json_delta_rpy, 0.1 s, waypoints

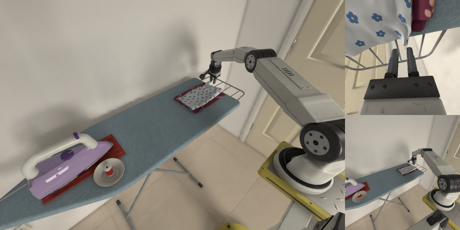R 692 -355 906, 14 -22 -96, 99 2 14, 16. Camera 173 426 1452, 56 -47 -68, -65 -76 0

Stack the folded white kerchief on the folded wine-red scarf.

{"arm": {"position": {"x": 2.3, "y": -17.8, "z": 15.8}, "rotation": {"roll": 4.2, "pitch": -3.5, "yaw": -0.8}, "grip": 0.80}}
